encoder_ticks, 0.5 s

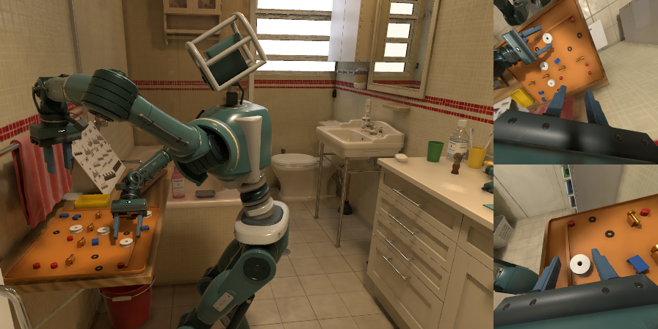R joints 66 11 -96 90 -72 36 -53, 331 180 39, -29 77 -57, 94 35 0, 58. L joints -27 128 38 104 122 -80 13, 436 302 299, 11 -5 -99, 36 93 -1, 36. Torso joints 358. Base. Camera -233 1068 590, 19 -94 -30, -98 -20 2
2803,2172,959,3067,1230,2461,1446,58,1739,3505,2478,3232,3438,1143,2199,36,358,0,0,2048

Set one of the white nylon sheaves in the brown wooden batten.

2791,2167,962,3047,1236,2467,1424,58,1739,3505,2478,3232,3438,1143,2199,36,358,0,0,2048
